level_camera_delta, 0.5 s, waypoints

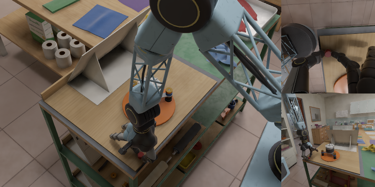R -2 1069 607, -2 100 3, -69 -4 72, 19, tips 0 -23 175, 30 121 160, 0 20 178, -30 122 159. Camera 1102, 0 77 64, 100 0 0

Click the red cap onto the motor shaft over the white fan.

R494442536500499500485t500509497i500485511m500486494r500485510
